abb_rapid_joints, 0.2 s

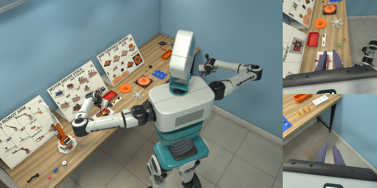R joints 82 85 -97 115 -124 61 64, 477 -463 119, 46 -19 -87, -38 -92 0, 25. L joints 92 85 -109 108 -75 45 -38, 461 343 117, 35 -42 -83, -77 -63 -1, 25. Torso joints 376. Base. Camera -695 461 1403, 66 -21 -72, -35 -94 -4
T_ROB_R: MoveAbsJ [82.4,84.7,-96.9,115.0,-124.2,61.2,63.7], vmax, fine, tool0;
T_ROB_R: g_MoveTo 25.4;
T_ROB_L: MoveAbsJ [92.3,84.8,-108.8,107.6,-74.6,45.4,-38.1], vmax, fine, tool0;
T_ROB_L: g_MoveTo 24.7;
Set_torso [376.2];
Set_base [0.0,0.0,0.0];

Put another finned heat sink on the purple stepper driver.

T_ROB_L: MoveAbsJ [91.9,85.6,-108.9,119.3,-90.4,43.1,-14.2], vmax, fine, tool0;
